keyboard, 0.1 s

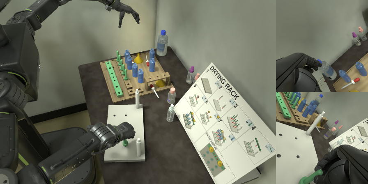R -62 774 448, 4 100 8, 65 -9 75, 3, tips 12 31 104, 21 49 106, 5 45 105, -8 36 47, -19 35 43. L -54 611 1023, 12 99 -6, -97 10 -23, 81, tips 13 10 103, 18 -89 104, 3 -90 105, -11 -90 102, -24 -88 86. Base. Camera 875, -1 75 67, 100 1 0

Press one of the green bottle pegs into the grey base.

R> f1 s1 x3
